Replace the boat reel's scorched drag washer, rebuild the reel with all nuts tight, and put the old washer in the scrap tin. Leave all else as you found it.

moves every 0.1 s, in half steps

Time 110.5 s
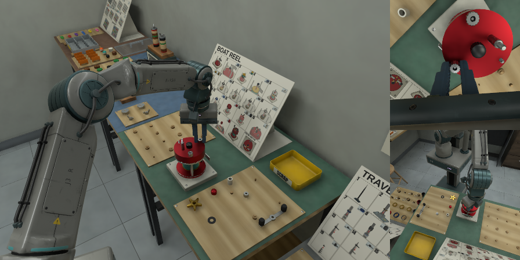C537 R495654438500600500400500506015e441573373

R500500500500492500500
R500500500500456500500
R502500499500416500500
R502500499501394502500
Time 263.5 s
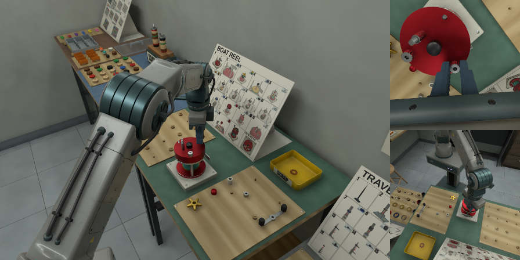C537 R496654438500600500522500598014e469568359

R500498500499606498500
R500498500499610498500
R500500500499610498500
R501500502500610500500
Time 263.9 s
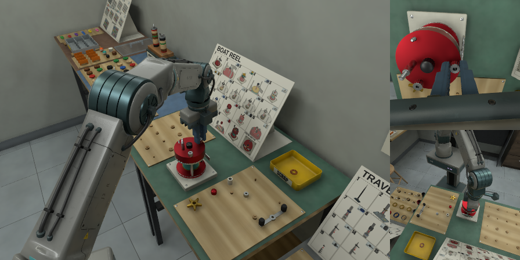C537 R496654438500600500584500555014e465567361

R501500502499612498500e469498515
R501500502499612498500
R503500501499612498500
R503500501501610497500
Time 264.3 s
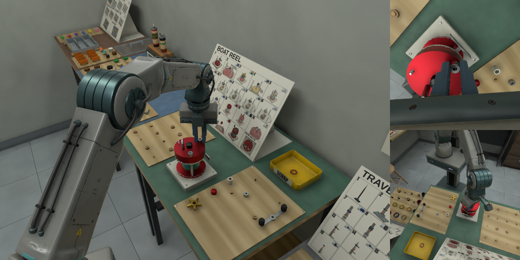C537 R495654438499600500598501479014e459567363

R503500501499610498500
R503500501499610498500
R503500501499612498500
R503500501499612498500
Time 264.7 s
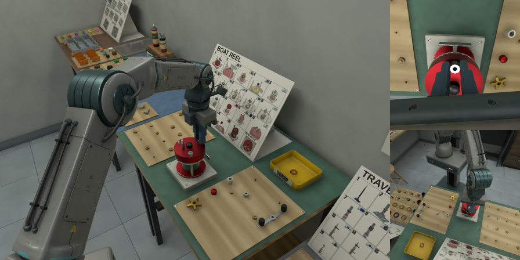C537 R495654438499600500554500416014e455567365

R503500501499612498500
R503500501499610498500
R503500501499610498500e469508515
R502500499499610498500
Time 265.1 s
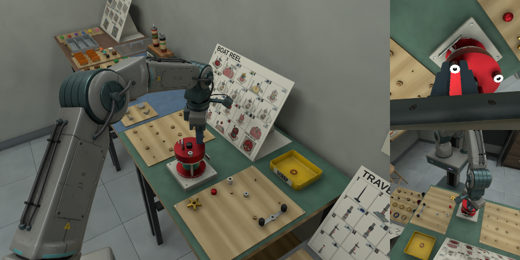C537 R495654438499600500479500402014e450568368

R502500499498612496500
R502500499499612498500
R502500499499612498500
R502500499499610498500
